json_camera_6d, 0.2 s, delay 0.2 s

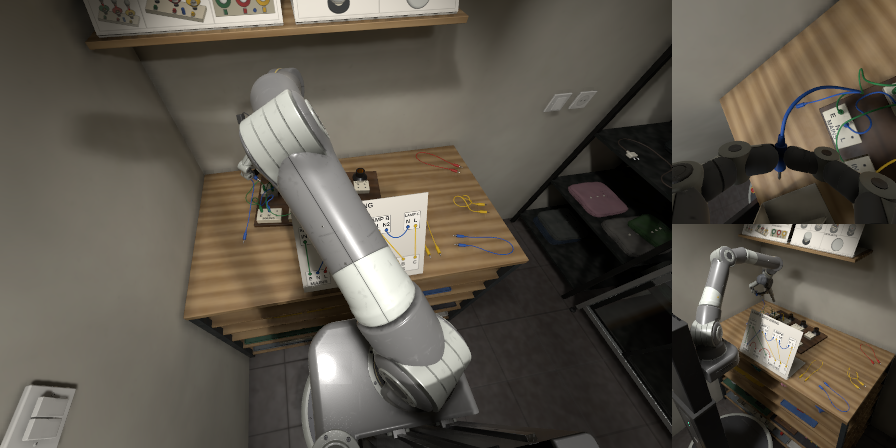R -257 -152 829, -46 71 53, 33 -42 84, 4, tips 0 -17 158, 30 125 157, 0 10 160, -30 126 156. Base. Head -9 55. Camera 876, 0 -57 -82
{"arm": {"position": [-0.257, -0.152, 0.829], "rotation": [-0.821, -0.569, 0.039, 0.332, -0.421, 0.844], "gripper": 0.004, "thumb": [0.000, -0.017, 0.158], "index": [0.030, 0.125, 0.157], "middle": [0.000, 0.010, 0.160], "ring": [-0.030, 0.126, 0.156]}, "base": [0.000, 0.000, 0.000], "head": [-0.163, 0.961]}

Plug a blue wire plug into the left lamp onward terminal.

{"arm": {"position": [-0.244, -0.160, 0.856], "rotation": [-0.845, -0.524, -0.109, 0.194, -0.490, 0.850], "gripper": 0.000, "thumb": [0.000, -0.012, 0.155], "index": [0.030, 0.126, 0.156], "middle": [0.000, 0.001, 0.155], "ring": [-0.030, 0.126, 0.156]}, "base": [0.000, 0.000, 0.000], "head": [-0.162, 0.961]}
